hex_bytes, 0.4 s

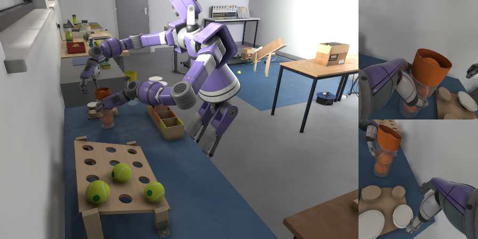R -530 529 1406, 0 100 -1, -39 0 -92, 92, tips 15 -7 125, 24 100 125, 7 100 125, -10 40 66. L -391 553 1198, -51 66 55, 74 0 67, 67, tips 15 -6 124, 23 -87 126, 6 -88 125, -10 -43 55. Base. Camera 668, 0 46 89, 100 0 0

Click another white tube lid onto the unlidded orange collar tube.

7DD7DE8168057FB7F70A68008008008008008008008008008008008007DE80381F80080080075580380C800800800800800800800800800800800800800
